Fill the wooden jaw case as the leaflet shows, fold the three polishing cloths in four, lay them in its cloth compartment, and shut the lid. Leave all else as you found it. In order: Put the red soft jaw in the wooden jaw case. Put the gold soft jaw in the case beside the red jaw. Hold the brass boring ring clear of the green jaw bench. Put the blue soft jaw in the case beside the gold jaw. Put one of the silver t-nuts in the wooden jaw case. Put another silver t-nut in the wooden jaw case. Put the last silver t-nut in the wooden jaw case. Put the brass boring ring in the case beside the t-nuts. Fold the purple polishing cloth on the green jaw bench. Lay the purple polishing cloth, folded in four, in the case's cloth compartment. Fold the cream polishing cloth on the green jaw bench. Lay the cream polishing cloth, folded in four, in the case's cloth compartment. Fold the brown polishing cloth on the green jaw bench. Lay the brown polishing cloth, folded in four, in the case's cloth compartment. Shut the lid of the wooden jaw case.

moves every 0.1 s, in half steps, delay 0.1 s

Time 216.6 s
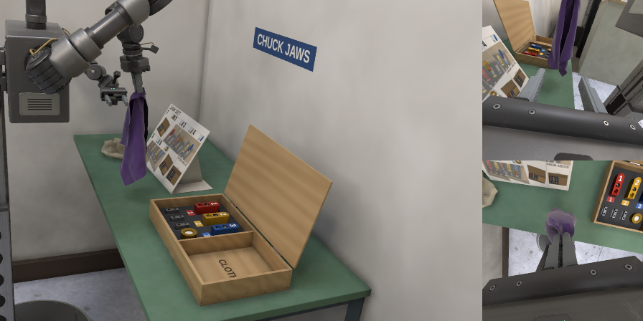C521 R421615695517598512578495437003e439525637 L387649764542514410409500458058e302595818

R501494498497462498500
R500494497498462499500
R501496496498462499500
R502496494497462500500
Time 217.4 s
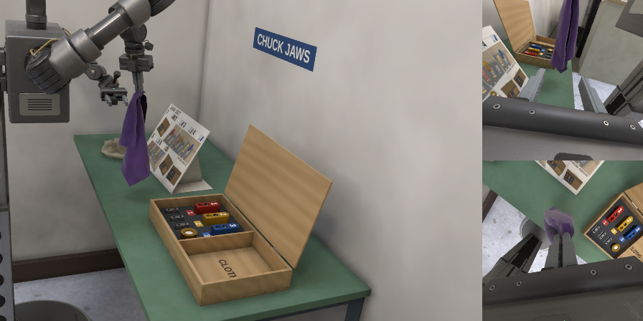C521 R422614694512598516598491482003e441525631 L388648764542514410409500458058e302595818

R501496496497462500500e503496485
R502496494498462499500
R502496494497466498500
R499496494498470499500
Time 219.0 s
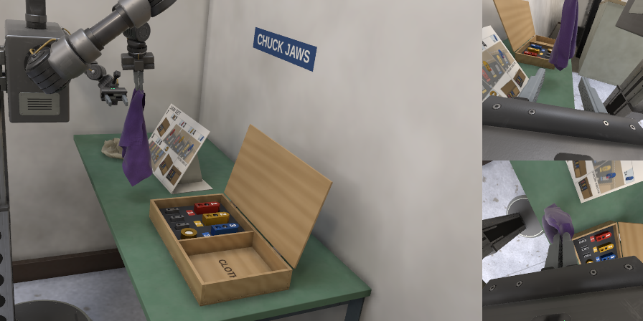C521 R422612693506598516595490529003e442524627 L387648764542514410409500458058e302594818

hold
hold
hold
hold
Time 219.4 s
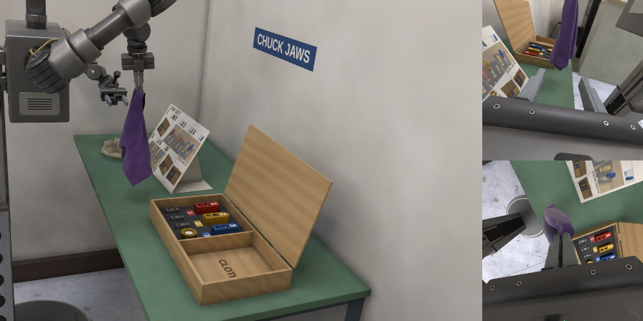C521 R422612693506598516595490529003e442524627 L387648764542514410409500458058e302594818

hold
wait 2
R502500501500498500500 L501502496500500500487
R502498501500494500500 L503504492
R500498503498490499500 L507506487500502500500
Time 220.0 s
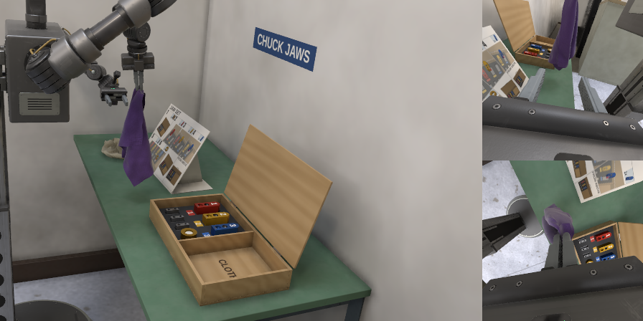C521 R422612693506598516595490529003e442524627 L387649764542514410409500458058e302594818

R502498504500484497500 L508510481
R503498507498478496500 L512514477498504499500
R504498508499474494500 L513518472497504500500
R503498510499470494500 L515520466497506500500
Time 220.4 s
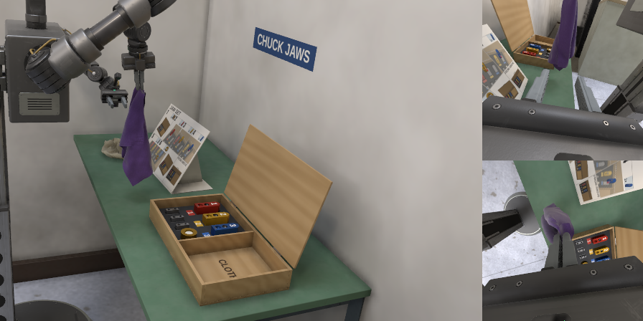C521 R422612693506599516592489538003e442524628 L389650761541514410409500459045e305596819

R505496511499468494500 L517524460500506500500
R505496511498464496500 L520528455498506499500
R505496511497464493500 L524530450498508499500
R505498511497462493500 L524532446498508499500
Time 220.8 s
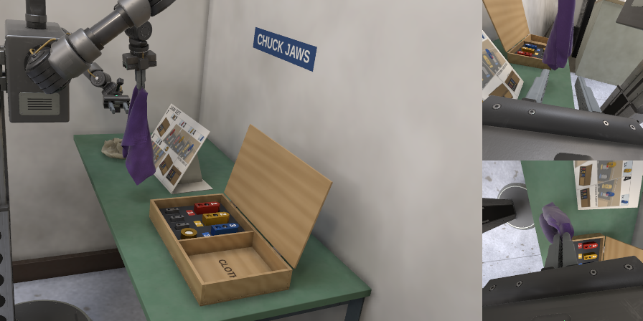C521 R423612696506598516582486556003e442524629 L392655754537513408407500463045e312600819

R503496512497462493500 L525534444498508499500
R503496512497462493500 L524536443497508500500
R503496512497464493500e490492507 L525536444497508500500
R505498511499464494500e489492505 L525534444498508499500
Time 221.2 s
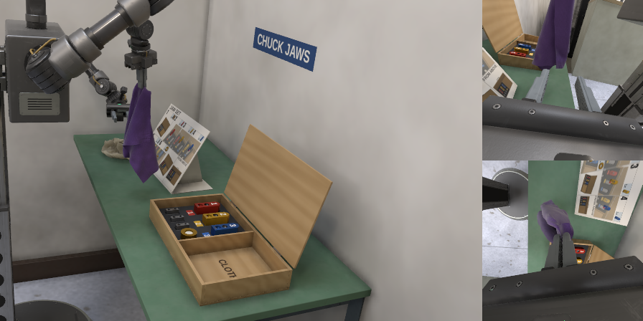C521 R424611698506599516565484574003e441524630 L397661744532511406405500468045e323606818

R505498511499462494500e491494506 L524532446498508499500
R505496511499462494500 L522530452500508500500
R505496511497464493500 L520528458500506500500
R505496511497468493500 L517524463500506500500
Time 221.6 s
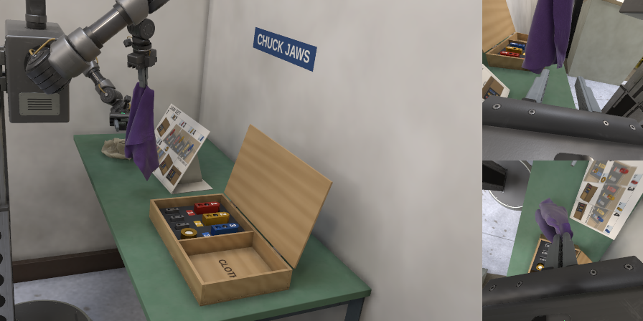C521 R425610700506598517542483589003e439523632 L402668733526509404404500474045e335614815

R503496510498470496500 L513520468498504499500
R501496508498476496500 L512514474498504499500
R501498506500480497500 L508514479
R502500504500486497500 L507510483500502500500
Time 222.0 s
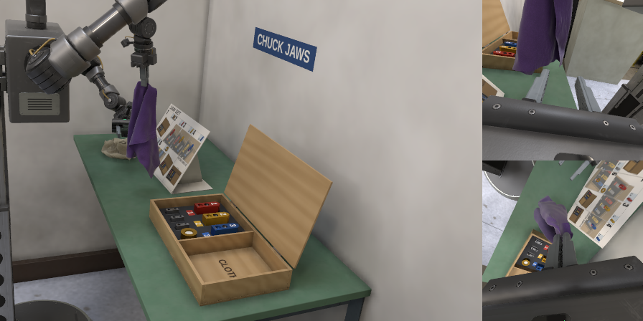C521 R425610702506599516526483595003e438522633 L404671728524508403403500476045e340617813

R502498501500490497500 L504508488
hold
hold
R499500502 L500500500
